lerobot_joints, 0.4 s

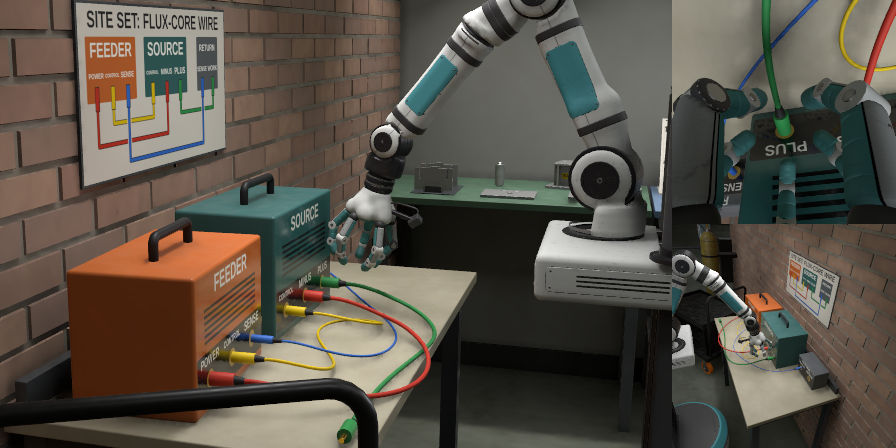R joints 10 16 124 6 24 -40, 546 -72 912, 27 0 -96, 87 42 24, 68, tips 0 -38 147, 36 -12 147, 22 31 147, -27 43 146, -36 -11 146. Torso joints 647. Base. Camera 58 1760 1359, 27 -94 -20, -96 -28 1
{"j1.pos": 9.8, "j2.pos": 16.1, "j3.pos": 124.5, "j4.pos": 6.1, "j5.pos": 23.9, "j6.pos": -40.1, "grip.pos": 43, "thumb_x.pos": 0.0, "thumb_y.pos": -37.5, "thumb_z.pos": 146.5, "index_x.pos": 36.0, "index_y.pos": -11.8, "index_z.pos": 146.7, "middle_x.pos": 22.1, "middle_y.pos": 31.2, "middle_z.pos": 147.1, "ring_x.pos": -26.6, "ring_y.pos": 43.2, "ring_z.pos": 146.0, "little_x.pos": -35.6, "little_y.pos": -11.3, "little_z.pos": 146.3, "t1.pos": 646.8, "forward.pos": 0.0, "left.pos": 0.0, "turn_left.pos": 0.0}

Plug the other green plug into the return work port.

{"j1.pos": -3.3, "j2.pos": 11.2, "j3.pos": 128.3, "j4.pos": -0.2, "j5.pos": 27.2, "j6.pos": -39.1, "grip.pos": 38, "thumb_x.pos": 0.0, "thumb_y.pos": -38.0, "thumb_z.pos": 146.7, "index_x.pos": 36.7, "index_y.pos": -12.5, "index_z.pos": 146.5, "middle_x.pos": 22.3, "middle_y.pos": 31.1, "middle_z.pos": 146.9, "ring_x.pos": -22.1, "ring_y.pos": 30.6, "ring_z.pos": 146.5, "little_x.pos": -35.7, "little_y.pos": -11.3, "little_z.pos": 146.3, "t1.pos": 646.6, "forward.pos": -0.2, "left.pos": 0.0, "turn_left.pos": 0.0}
